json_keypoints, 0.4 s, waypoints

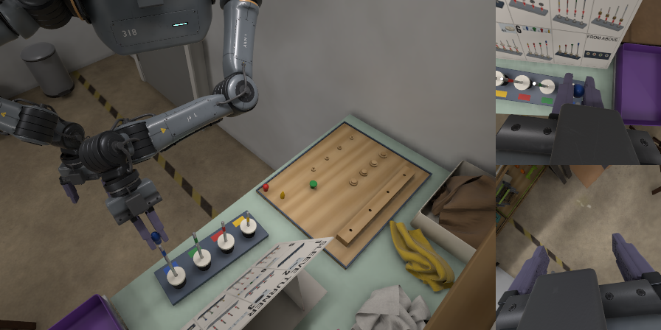R 303 -302 868, 25 -5 -97, -18 -98 0, 94. L 593 -110 1026, 58 22 -79, 35 -94 0, 17. Base. Camera 941 -3 1632, -61 17 -77, 30 95 -2
{"right": {"points": [272.8, -296.1, 984.2, 312.8, -245.6, 868.0, 292.8, -357.8, 868.2]}, "left": {"points": [523.6, -135.7, 1120.8, 599.6, -127.1, 1026.4, 586.5, -92.0, 1026.6]}, "base": [0.0, 0.0, 0.000]}

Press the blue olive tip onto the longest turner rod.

{"right": {"points": [272.8, -295.7, 984.2, 312.9, -245.0, 868.1, 292.9, -357.2, 868.1]}, "left": {"points": [524.4, -137.4, 1115.7, 597.6, -121.0, 1021.5, 590.6, -102.1, 1021.5]}, "base": [-0.1, -0.2, 0.000]}
